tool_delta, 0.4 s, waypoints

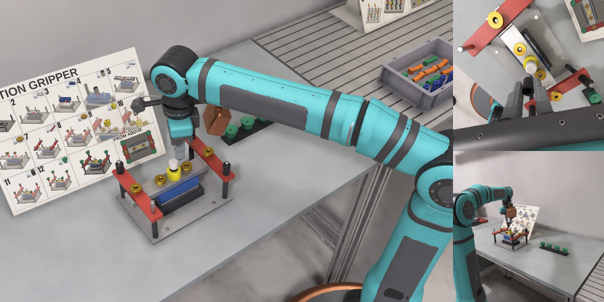R -72 846 825, 0 100 0, -22 0 98, 18. Base. Camera 1031, 3 72 70, 100 -4 0

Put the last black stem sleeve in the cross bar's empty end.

R579398507501500499495
